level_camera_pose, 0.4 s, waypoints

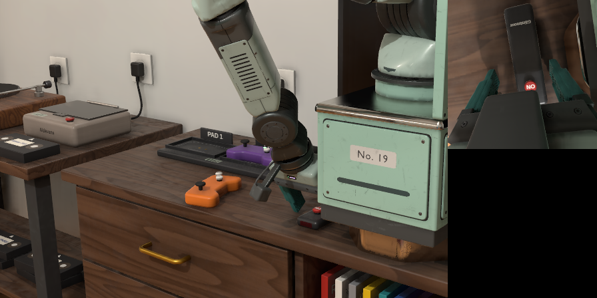R 151 465 1236, 36 85 39, 74 0 -67, 83. Camera 487, -1 27 96, 100 4 0
R538616559536585539574500433083

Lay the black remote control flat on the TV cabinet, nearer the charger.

R538616559535585539574500433043
